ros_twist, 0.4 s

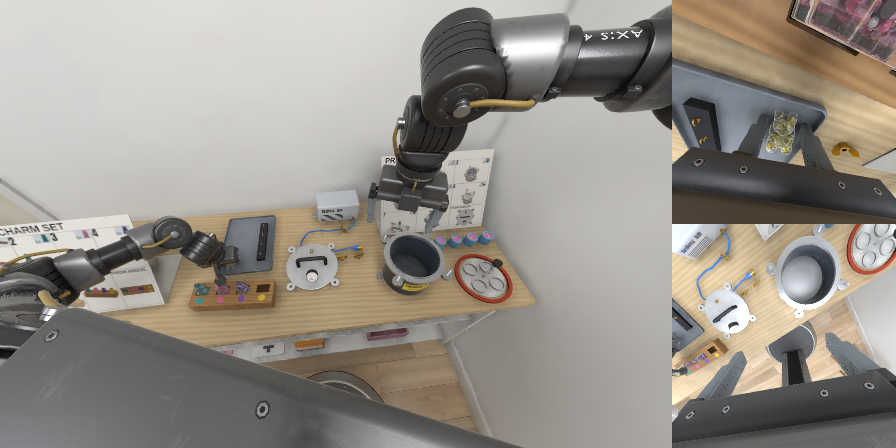R 456 -34 1134, 0 0 -100, 0 -100 0, 110. L 424 483 799, 31 15 -94, -44 90 0, 44. Base. Camera 125 19 1493, 62 16 -77, 25 -97 0

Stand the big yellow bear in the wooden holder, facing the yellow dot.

right_twist: {linear: {x: 0.000, y: 0.000, z: 0.000}, angular: {x: 0.00, y: 0.00, z: 0.00}}
right_gripper: {position: 0.110}
left_twist: {linear: {x: -0.001, y: 0.000, z: 0.000}, angular: {x: -0.01, y: 0.00, z: 0.00}}
left_gripper: {position: 0.023}
cmd_vel: {linear: {x: 0.000, y: 0.000}, angular: {z: 0.000}}
